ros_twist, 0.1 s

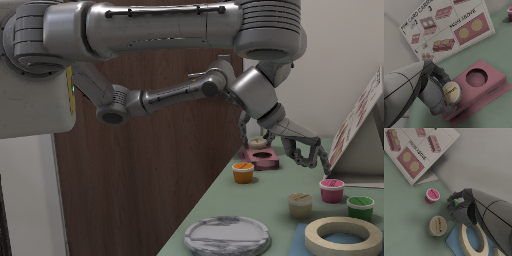R 607 -155 896, 0 0 -100, 98 -21 0, 0, tips 27 85 102, 31 118 131, 5 44 71, -11 41 63. L 673 284 852, 0 0 -100, -97 25 0, 52, tips 13 -15 134, 25 -83 136, 6 -83 135, -11 -76 131. Base. Camera 107 -1231 1334, 23 94 -26, 97 -25 -6

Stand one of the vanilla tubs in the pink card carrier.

right_twist: {linear: {x: 0.000, y: 0.000, z: 0.000}, angular: {x: 0.00, y: 0.00, z: 0.00}}
right_gripper: {position: 0.000}
right_thumb: {thumb_x: 0.000, thumb_y: 0.000, thumb_z: 0.000}
right_index: {index_x: 0.000, index_y: 0.000, index_z: 0.000}
right_middle: {middle_x: 0.000, middle_y: 0.000, middle_z: 0.000}
right_ring: {ring_x: 0.000, ring_y: 0.000, ring_z: 0.000}
left_twist: {linear: {x: -0.003, y: -0.003, z: -0.009}, angular: {x: 0.00, y: 0.00, z: 0.00}}
left_gripper: {position: 0.038}
left_thumb: {thumb_x: -0.005, thumb_y: 0.065, thumb_z: 0.005}
left_index: {index_x: 0.005, index_y: -0.040, index_z: 0.005}
left_middle: {middle_x: 0.000, middle_y: -0.025, middle_z: 0.005}
left_ring: {ring_x: 0.000, ring_y: 0.000, ring_z: 0.000}
cmd_vel: {linear: {x: 0.000, y: 0.000}, angular: {z: 0.00}}
